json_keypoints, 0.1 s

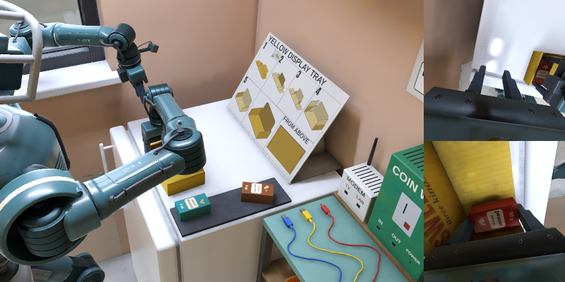R 458 69 28, 0 0 -100, -99 16 0, 84. L 484 238 136, 17 -4 -98, -17 -98 0, 35. Base. Camera -17 -833 893, 46 63 -63, 81 -58 1
{"right": {"points": [457.8, 69.2, 147.7, 508.8, 60.7, 27.6, 406.3, 76.9, 27.7]}, "left": {"points": [463.7, 242.1, 254.6, 479.7, 210.7, 136.6, 489.2, 265.0, 136.3]}, "base": [0.0, 0.0, 0.000]}

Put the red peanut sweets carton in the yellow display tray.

{"right": {"points": [457.2, 69.0, 144.1, 506.3, 61.1, 24.0, 407.8, 76.6, 24.1]}, "left": {"points": [463.6, 242.1, 254.7, 479.6, 210.6, 136.7, 489.1, 265.0, 136.4]}}
